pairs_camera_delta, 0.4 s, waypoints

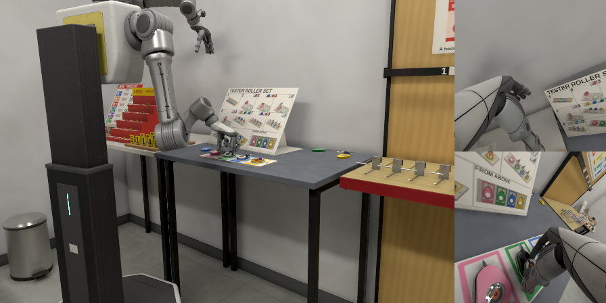R 4 8 1609, 3 98 20, 99 1 -17, 12, tips 16 31 123, 18 70 123, 7 48 68, -11 46 61. L -117 -525 1896, 2 98 19, -51 18 -84, 104, tips 9 10 133, 25 -112 135, 7 -113 135, -11 -113 131. Base. Camera 1196, -3 -98 -19

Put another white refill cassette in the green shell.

R: position x=+0 y=+4 z=+1 rotation rx=+0.0 ry=+0.0 rz=+0.1 grip=-12 thumb thumb_x=+1 thumb_y=+13 thumb_z=-4 index index_x=+2 index_y=-12 index_z=-5 middle middle_x=+0 middle_y=+1 middle_z=-1 ring ring_x=+0 ring_y=+0 ring_z=-1 | L: position x=+0 y=+0 z=-1 rotation rx=+0.0 ry=+0.0 rz=-0.1 | base forward=+0 left=+0 turn_left=+0.0
